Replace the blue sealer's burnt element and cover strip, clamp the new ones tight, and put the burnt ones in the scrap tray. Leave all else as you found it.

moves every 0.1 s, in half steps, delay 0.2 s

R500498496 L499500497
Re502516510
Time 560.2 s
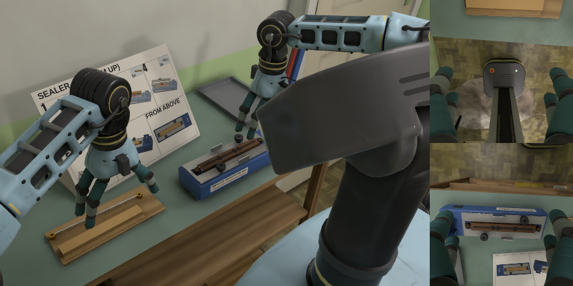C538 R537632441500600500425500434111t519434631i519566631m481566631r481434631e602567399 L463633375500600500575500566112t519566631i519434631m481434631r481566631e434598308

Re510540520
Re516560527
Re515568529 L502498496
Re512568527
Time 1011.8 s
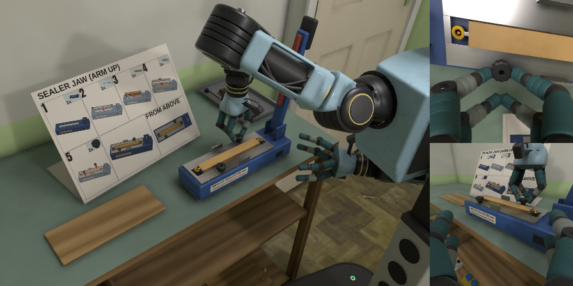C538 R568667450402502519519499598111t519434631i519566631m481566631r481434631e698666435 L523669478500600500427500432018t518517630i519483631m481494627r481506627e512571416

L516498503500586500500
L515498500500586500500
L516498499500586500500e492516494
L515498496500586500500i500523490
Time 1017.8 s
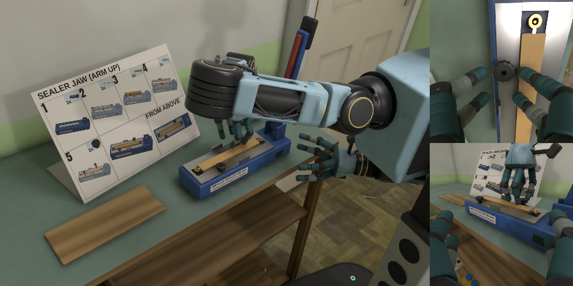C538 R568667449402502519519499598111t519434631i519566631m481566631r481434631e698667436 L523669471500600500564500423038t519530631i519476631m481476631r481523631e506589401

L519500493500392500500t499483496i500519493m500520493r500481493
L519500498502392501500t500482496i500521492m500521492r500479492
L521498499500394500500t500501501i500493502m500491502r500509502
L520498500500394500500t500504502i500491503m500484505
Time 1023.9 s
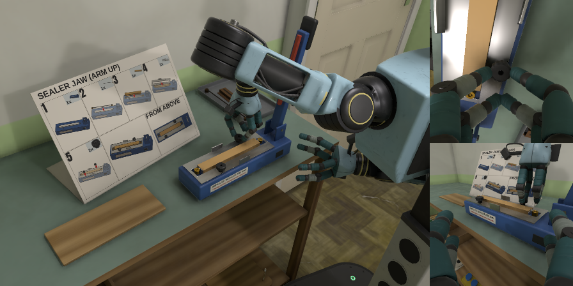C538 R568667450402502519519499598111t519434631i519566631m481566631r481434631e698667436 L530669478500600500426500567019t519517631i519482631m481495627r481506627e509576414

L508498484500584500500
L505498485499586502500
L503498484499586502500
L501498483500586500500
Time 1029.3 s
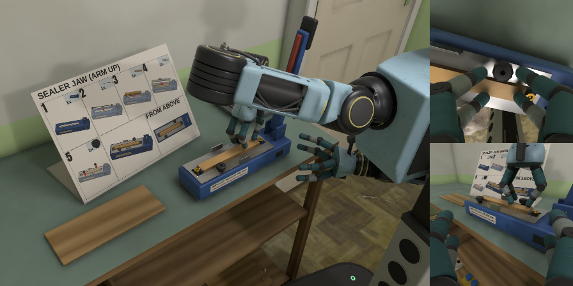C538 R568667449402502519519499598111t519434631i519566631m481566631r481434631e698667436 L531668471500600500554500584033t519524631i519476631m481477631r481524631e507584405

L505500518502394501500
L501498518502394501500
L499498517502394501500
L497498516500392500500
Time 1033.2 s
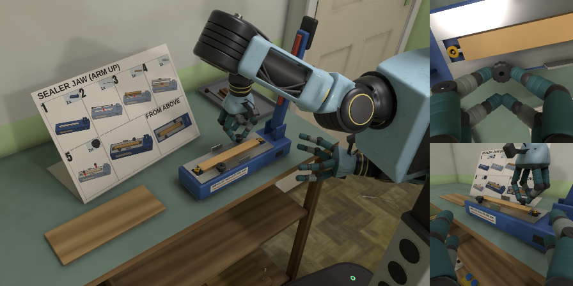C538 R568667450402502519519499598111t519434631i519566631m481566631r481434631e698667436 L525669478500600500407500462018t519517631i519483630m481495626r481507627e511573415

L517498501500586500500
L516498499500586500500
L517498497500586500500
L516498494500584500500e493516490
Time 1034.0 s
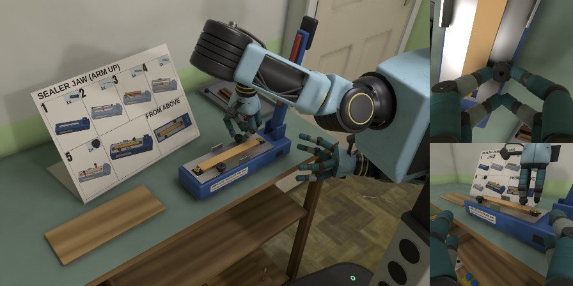C538 R568667450402502519519499598111t519434631i519566631m481566631r481434631e698667436 L530669478500600500419500559018t519517631i519483631m481495627r481507627e509577414

L510498487500586500500
L509498486500586500500
L507498485500586500500
L505498485500586500500
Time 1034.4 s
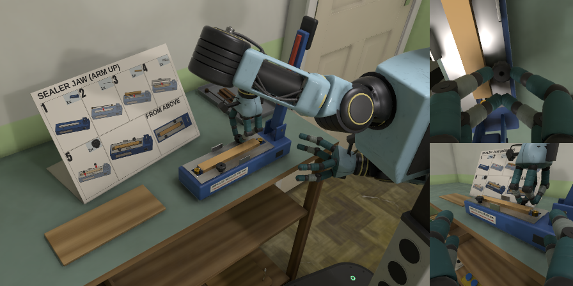C538 R568667450402502519519499598111t519434631i519566631m481566631r481434631e698667436 L531669476500600500458500591018t519517631i519483631m481495627r481507627e508579412

L505498485500584500500
L502498486500584500500
L500498485500584500500
L500500485499586502500
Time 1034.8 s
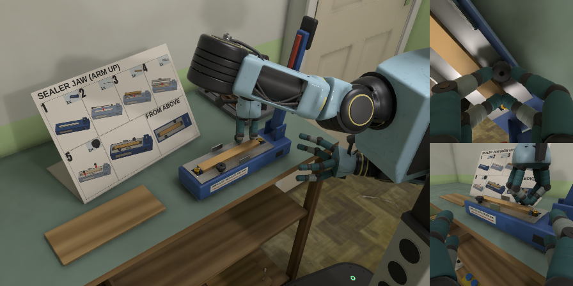C538 R568667450402502519519499598111t519434631i519566631m481566631r481434631e698667436 L532669473500600500513500599018t519517631i519483631m481495627r481507627e507582408

L498500486499586502500
L495498487500586500500
L494498489500586500500
L493498490500586500500
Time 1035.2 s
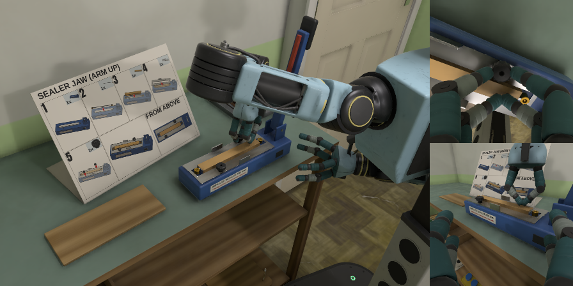C538 R568667450402502519519499598111t519434631i519566631m481566631r481434631e698667436 L531669471500600500554500584018t519517631i519483631m481495627r481507627e507583406

L493498490500586500500
L493498492500586500500
L492498494500586500500
L491498496500586500500
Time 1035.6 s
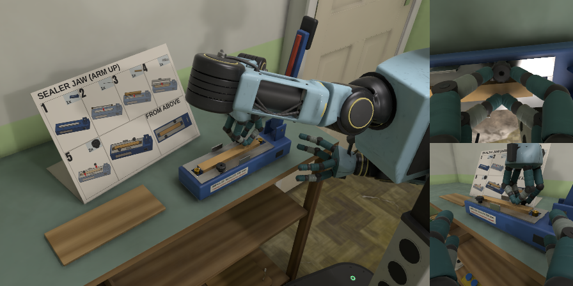C538 R568667450402502519519499598111t519434631i519566631m481566631r481434631e698667436 L529669470500600500588500547018t519517631i519483631m481495627r481507627e507587403

L490498498499586502500
L489498499500586500500
L488498501500586500500
L488498501500586500500
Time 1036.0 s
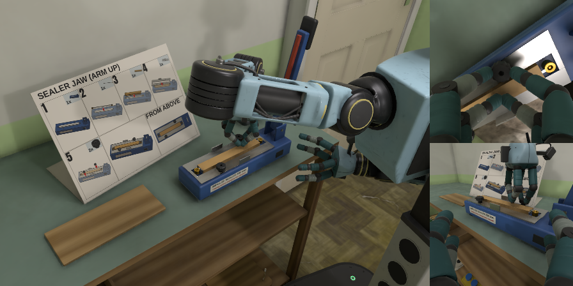C538 R568667450402502519519499598111t519434631i519566631m481566631r481434631e698667436 L527669469500600500600500499018t519517631i519483631m481495627r481507627e506589400

L489500504502586501500
L490500507502586501500
L491498509500586500500t499485494i501524490
L493498510500586500500i501524490
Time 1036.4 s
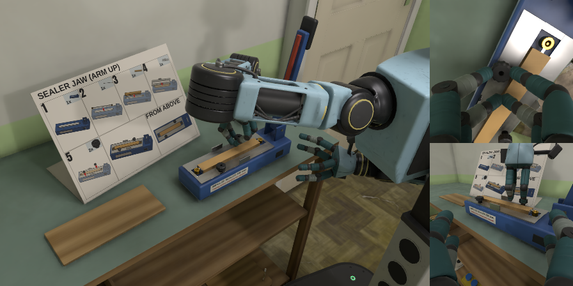C538 R568667450402502519519499598111t519434631i519566631m481566631r481434631e698667436 L525669470500600500587500450018t519517631i519483631m481495627r481507627e506590400

L496498509499572502500i501523490
L497498505500544500500i501524489
L501498503500520500500i502524489
Li502524489
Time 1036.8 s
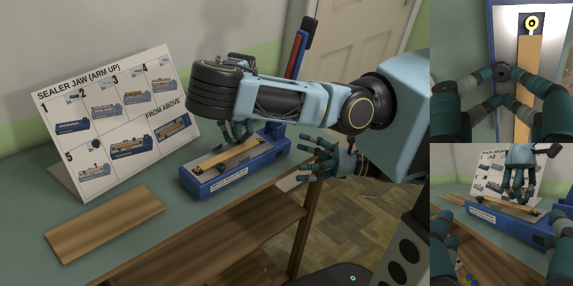C538 R568667449402502519519499598111t519434631i519566631m481566631r481434631e698667436 L523669471500600500556500417018t519517631i519482631m481495627r481507627e506589401

Li502524489
Li502524489
Lt499489496i501518493m500507497r500492497
Lt500496499i500506498m500503499r500497499
Lt500501500i500499500m500499500r500501500
Lt500503500i500497500m500497500r500503500
Lt500505500i500495500m500495500r500505500
Lt500507500i500494500m500488502r500511502
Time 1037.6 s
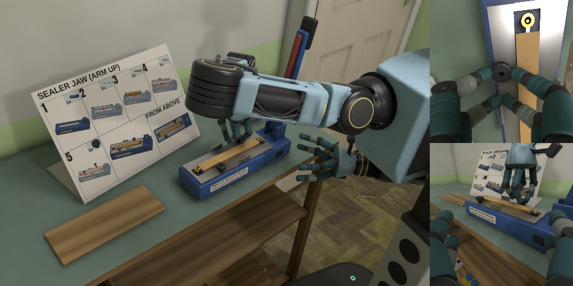C538 R568667449402502519519499598111t519434631i519566631m481566631r481434631e698667436 L523669472500600500552500414020t519518631i519481631m481494627r481507628e506589402

Lt500504500i500496500m500487503r500512503
Li500498500m500488503r500511503
Lm500492502r500507502
Lr500504501
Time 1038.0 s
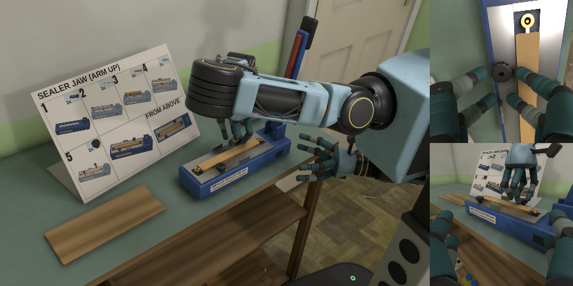C538 R568667449402502519519499598111t519434631i519566631m481566631r481434631e698667436 L523669472500600500551500414032t519524631i519476631m481485629r481516629e506589402

Lm500497501
Lr500502500
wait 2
L505500494500464500500
L510500489500428500500
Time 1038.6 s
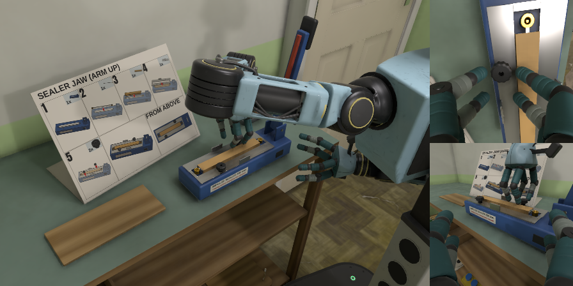C538 R568667449402502519519499598111t519434631i519566631m481566631r481434631e698667436 L523669472500600500551500414033t519524631i519475631m481477631r481524631e506589402

L513498486500402500500e499516484
Re499498497 L517498488500394500500
L518498491500394500500
L519500493499392502500
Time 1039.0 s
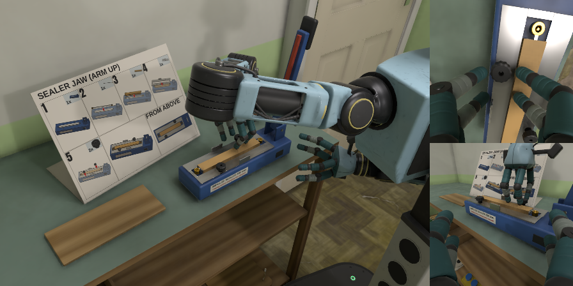C538 R568667449402502519519499598111t519434631i519566631m481566631r481434631e698667436 L524669470500600500576500435033t519524631i519475631m481476631r481524631e506590400

L519498498499392502500
L520498500500392500500
L519498502500392500500
L518498504500392500500
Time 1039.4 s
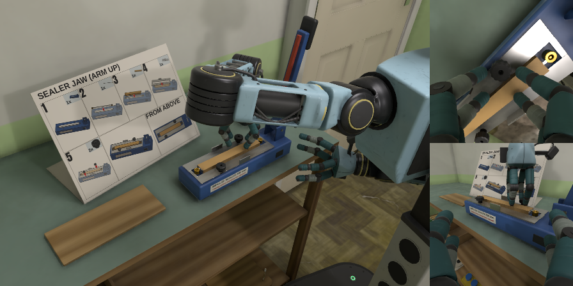C538 R568667449402502519519499598111t519434631i519566631m481566631r481434631e698667436 L527669469500600500600500493033t519524631i519475631m481476631r481524631e506591400

L518498508500392500500
L516498512502398501500
L511498510500426500500
hold
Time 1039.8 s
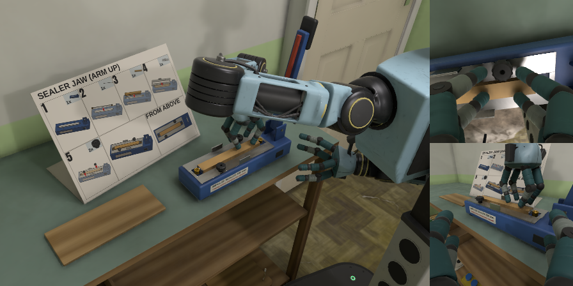C538 R568667449402502519519499598111t519434631i519566631m481566631r481434631e698667436 L529669470500600500584500553033t519524631i519475631m481476631r481524631e506587402

hold
L503500499
hold
hold
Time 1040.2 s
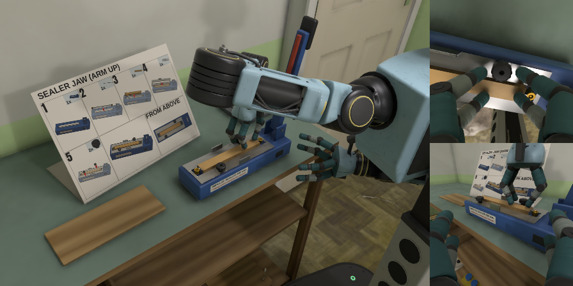C538 R568667450402502519519499598111t519434631i519566631m481566631r481434631e698667436 L531669471500600500563500578033t519524631i519475631m481476631r481524631e507585405

hold
Lt500490500i500506500m500505500r500490500
hold
Lt500495500m500505500r500495500
Lt499501500i500506500m500505500r500496500
Li500501500m500505500
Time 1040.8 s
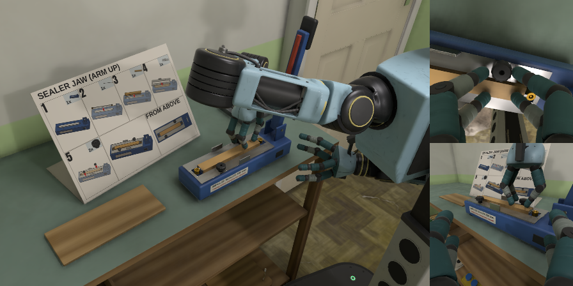C538 R568667449402502519519499598111t519434631i519566631m481566631r481434631e698667436 L531669471500600500563500578023t519519631i519479631m481479631r481518631e507585405

Lt500493498i500508498m500507498r500493498
Lt500483494i500520492m500518492r500481492
Lt500476489i500531483m500528484r500471483
Lt500476488i500533481m500526484r500474483
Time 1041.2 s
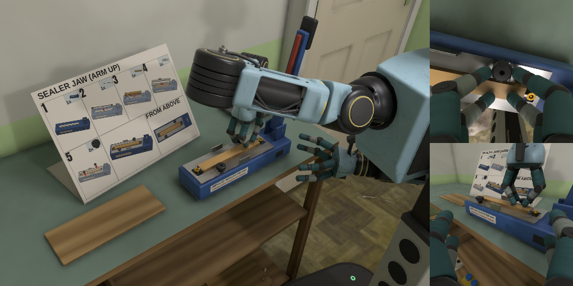C538 R568667449402502519519499598111t519434631i519566631m481566631r481434631e698667436 L531669471500600500563500578022t518519631i519481632m481485631r481514631e507585404

Lt500476489i500534481r500478486
Lm500521487r500479487
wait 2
L501498498502508501500
L502496496502516501500
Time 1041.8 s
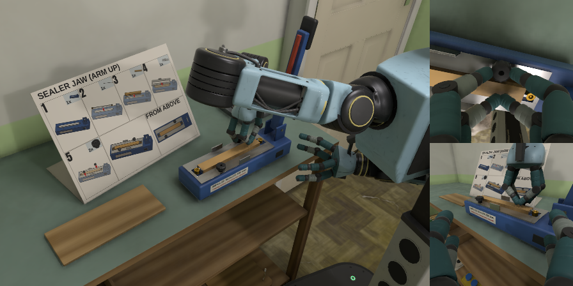C538 R568667450402502519519499598111t519434631i519566631m481566631r481434631e698667436 L531669471500600500563500577018t518517630i519483631m481494627r481504627e507585405

L500496496500524500500
L498498495500526500500
L498498495500526500500
L498498495500526500500
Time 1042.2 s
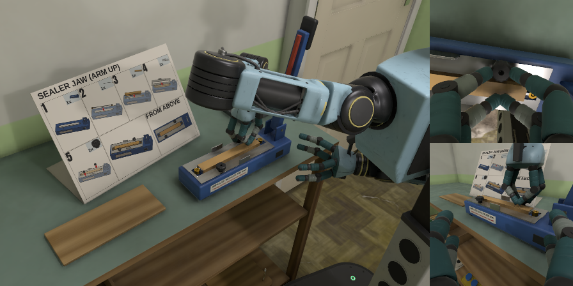C538 R568667450402502519519499598111t519434631i519566631m481566631r481434631e698667436 L530669471500600500570500571018t519516630i519483631m481494627r481504627e507586404

L498498495500528500500
L497498497500528500500
L497498497502528501500
L497498497501528503500
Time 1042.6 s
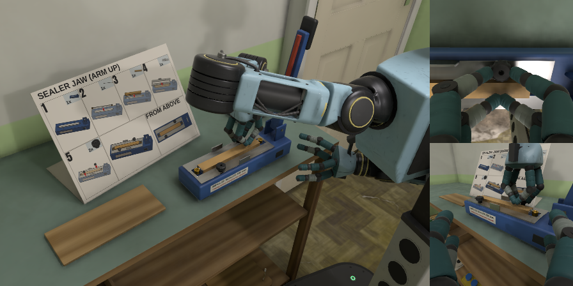C538 R568667450402502519519499598111t519434631i519566631m481566631r481434631e698667436 L530669470501600500581500559017t519517631i519483631m481494627r481504627e506587403

L497498497499528502500
L497496497499526502500
L499496497500518500500
hold
